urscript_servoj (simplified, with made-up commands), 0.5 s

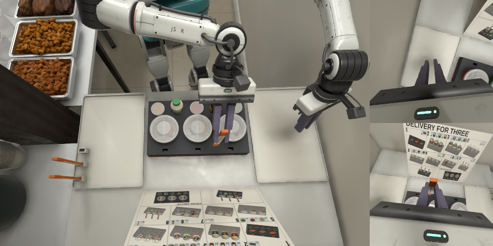R joints 114 3 -106 66 79 -79 80, 663 -39 247, 61 -18 -77, -28 -96 1, 17. L joints 106 18 -112 42 -75 77 -149, 694 240 168, 26 4 -97, 15 -99 0, 16. Torso joints 358. Camera 762 -165 807, -29 7 -96, 30 95 -2
right: servoj([1.9818, 0.0581, -1.8457, 1.1549, 1.3709, -1.3777, 1.3949])
right: rq_move(221)
left: servoj([1.8494, 0.3166, -1.9550, 0.7350, -1.3105, 1.3478, -2.6046])
left: rq_move(223)
set_torso([0.358])

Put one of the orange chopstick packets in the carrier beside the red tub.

right: servoj([1.8343, -0.1706, -1.8767, 0.8732, 1.3111, -1.3067, 1.3891])
right: rq_move(231)
left: servoj([1.8482, 0.3183, -1.9555, 0.7393, -1.3113, 1.3452, -2.6022])
set_torso([0.360])
